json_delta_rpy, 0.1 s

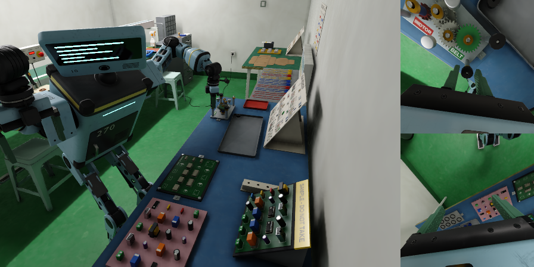R 379 -395 345, 0 0 -100, 0 100 0, 110. L 291 552 88, 0 -1 -100, 68 -73 0, 36. Base. Camera 1027 -575 682, -51 69 -51, 81 59 -2

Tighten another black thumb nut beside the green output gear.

{"left": {"rotation": {"roll": 0.0, "pitch": 0.0, "yaw": 3.8}}}
